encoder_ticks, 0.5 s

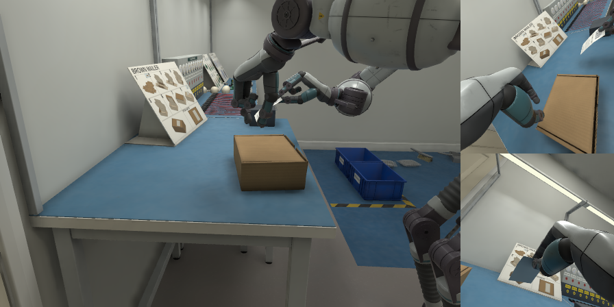R joints 56 46 -69 130 -59 -75 98, 648 -95 167, 91 6 -41, 42 -13 90, 0, tips 21 50 152, 26 63 155, 9 56 78. L joints 89 62 -64 106 80 -55 3, 737 259 170, 1 -7 -100, -79 61 -5, 8, tips 22 -38 153, 23 -79 155, 9 -54 93. Torso joints 450. Base. Camera 740 998 332, 7 -94 -32, -100 -7 0
2680,2574,1258,3525,1381,1192,3159,0,21,50,152,26,63,155,9,56,78,3066,2759,1318,3255,2957,1421,2082,8,22,-38,153,23,-79,155,9,-54,93,450,0,0,2048

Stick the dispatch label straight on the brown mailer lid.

2714,2380,1237,3434,1372,1155,3098,0,25,72,142,30,38,142,9,56,78,3077,2708,1324,3170,3116,1359,1775,9,22,-37,153,23,-78,155,9,-54,93,449,0,0,2048
